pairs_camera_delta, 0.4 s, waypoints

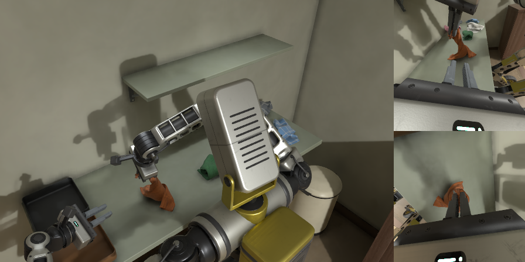R -186 142 1061, -23 50 84, -47 -81 36, 5. L -277 244 966, 59 -24 77, 65 71 -27, 17. Base. Camera 917, 0 -80 -60

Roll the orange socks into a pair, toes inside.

R: position x=-8 y=-61 z=-20 rotation rx=+8.6 ry=-5.8 rz=+2.9 grip=+2 | L: position x=+0 y=+0 z=+0
